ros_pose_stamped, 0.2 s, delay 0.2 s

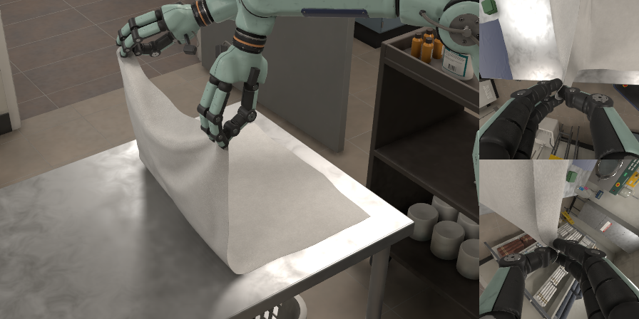R 1010 -91 374, 90 20 -40, 22 59 78, 0, tips 0 -13 174, 15 -2 176, -15 1 177. L 732 224 365, 24 24 -94, -67 -66 -34, 0, tips 0 9 176, 15 -3 178, -15 -2 178. Camera 483 1478 1191, 14 -81 -57, -99 -17 0
right_pose: {position: {x: 1.0095, y: -0.0913, z: 0.3744}, orientation: {x: 0.323, y: 0.771, z: 0.316, w: 0.449}}
right_gripper: {position: 0.0000}
right_thumb: {thumb_x: 0.0000, thumb_y: -0.0134, thumb_z: 0.1741}
right_index: {index_x: 0.0152, index_y: -0.0021, index_z: 0.1756}
right_middle: {middle_x: -0.0152, middle_y: 0.0014, middle_z: 0.1775}
left_pose: {position: {x: 0.7317, y: 0.2236, z: 0.3653}, orientation: {x: -0.908, y: 0.382, z: -0.066, w: 0.160}}
left_gripper: {position: 0.0000}
left_thumb: {thumb_x: 0.0000, thumb_y: 0.0086, thumb_z: 0.1760}
left_index: {index_x: 0.0152, index_y: -0.0028, index_z: 0.1781}
left_middle: {middle_x: -0.0152, middle_y: -0.0015, middle_z: 0.1776}

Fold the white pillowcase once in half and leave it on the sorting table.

right_pose: {position: {x: 0.9731, y: -0.1336, z: 0.3594}, orientation: {x: 0.346, y: 0.820, z: 0.281, w: 0.359}}
right_thumb: {thumb_x: 0.0000, thumb_y: 0.0043, thumb_z: 0.1653}
right_index: {index_x: 0.0152, index_y: -0.0144, index_z: 0.1686}
right_middle: {middle_x: -0.0152, middle_y: -0.0154, middle_z: 0.1686}
left_pose: {position: {x: 0.6910, y: 0.1851, z: 0.3476}, orientation: {x: -0.907, y: 0.382, z: -0.069, w: 0.161}}
left_thumb: {thumb_x: 0.0000, thumb_y: -0.0142, thumb_z: 0.1631}
left_index: {index_x: 0.0152, index_y: 0.0158, index_z: 0.1676}
left_middle: {middle_x: -0.0152, middle_y: 0.0162, middle_z: 0.1682}
